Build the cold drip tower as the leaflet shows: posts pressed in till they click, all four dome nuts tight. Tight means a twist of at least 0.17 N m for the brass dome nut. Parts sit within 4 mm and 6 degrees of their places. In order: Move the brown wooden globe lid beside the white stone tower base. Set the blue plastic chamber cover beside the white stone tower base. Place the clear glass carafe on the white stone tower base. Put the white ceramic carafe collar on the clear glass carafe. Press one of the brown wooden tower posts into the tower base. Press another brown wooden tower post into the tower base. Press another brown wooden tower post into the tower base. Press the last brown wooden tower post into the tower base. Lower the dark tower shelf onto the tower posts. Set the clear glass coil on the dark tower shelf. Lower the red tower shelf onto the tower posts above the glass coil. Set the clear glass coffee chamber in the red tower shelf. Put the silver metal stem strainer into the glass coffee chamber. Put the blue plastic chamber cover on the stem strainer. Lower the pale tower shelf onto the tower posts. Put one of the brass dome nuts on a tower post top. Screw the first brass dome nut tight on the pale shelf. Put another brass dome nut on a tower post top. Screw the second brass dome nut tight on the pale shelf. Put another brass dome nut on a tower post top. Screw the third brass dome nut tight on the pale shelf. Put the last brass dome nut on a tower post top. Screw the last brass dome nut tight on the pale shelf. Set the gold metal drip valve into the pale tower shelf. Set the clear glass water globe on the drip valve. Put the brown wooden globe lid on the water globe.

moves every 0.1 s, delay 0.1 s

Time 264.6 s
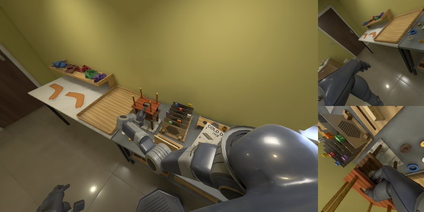C546 R474651388538492592513599503009t515533625i522558626m504556625r488554621l473554609e501618288 L405652257491599510567513427096t515512623i521394624m504394625r487393622l472396602e500615221 E474546

Rt500493499i500507499m500508500r500511500l500511500
Rt500493500i500508500m500510501r500512500
Rl500509501
Rt500498500l499506501
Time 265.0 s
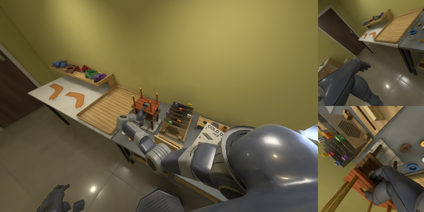C546 R474651388538492592513599503025t515526624i522566625m504566625r488566621l473566609e501618288 L405652257491599510567513427096t515512623i521394624m504394625r487393622l472396602e500615221 E474546

hold
Rl500502500
hold
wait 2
R500499497499500501500
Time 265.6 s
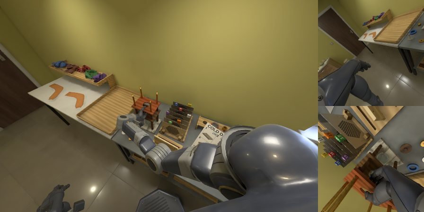C546 R474651388538492592513599503026t515526624i522567626m504567625r488567621l473570609e501618288 L405652257491599510567513427096t515512623i521394624m504394625r487393622l472396602e500615221 E474546

R498499493496500502500
R496499490494500503500
R495498487492500504500
R494498485492500504500
